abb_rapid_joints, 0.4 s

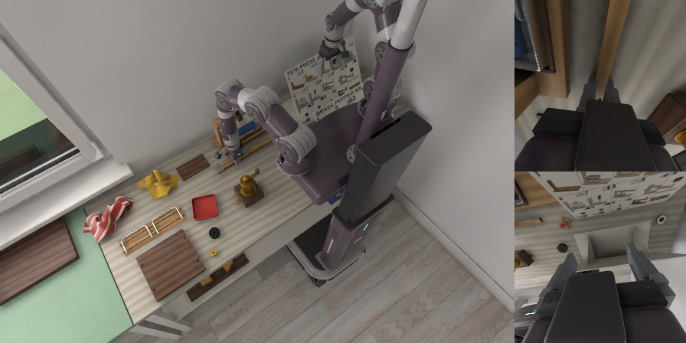R joints 6 2 22 119 0 37 -6, 352 -219 350, 0 0 -100, 0 -100 0, 94. L joints 14 60 37 77 0 6 -104, 404 272 16, 0 0 -100, -100 2 0, 19. Torso joints 836. Base. Camera -404 583 1345, 45 -23 -86, -56 -82 -7
T_ROB_R: MoveAbsJ [5.9,1.8,21.9,119.2,0.0,37.1,-6.0], vmax, fine, tool0;
T_ROB_R: g_MoveTo 94.0;
T_ROB_L: MoveAbsJ [13.5,59.6,37.2,77.2,-0.1,6.1,-104.5], vmax, fine, tool0;
T_ROB_L: g_MoveTo 19.3;
Set_torso [835.8];
Set_base [0.0,0.0,0.0];

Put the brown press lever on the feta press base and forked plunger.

T_ROB_L: MoveAbsJ [13.6,59.2,37.3,77.5,-0.3,6.1,-104.3], vmax, fine, tool0;
T_ROB_L: g_MoveTo 8.0;
